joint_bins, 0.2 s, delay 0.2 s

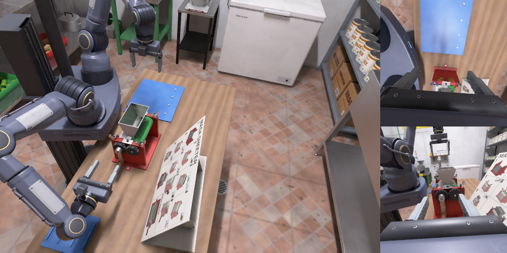R joints -63 -60 -121 86 5 105 50, 188 -450 164, 32 95 -2, 95 -32 0, 68. L joints -32 23 20 102 -21 73 -48, 323 -19 294, 0 0 -100, 95 -32 0, 108. Torso joints 548. Base. Camera 377 -960 933, 12 67 -73, 99 -9 8

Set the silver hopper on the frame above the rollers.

130 136 131 121 125 132 129 250 128 128 128 128 128 128 128 251 128 128 128 128
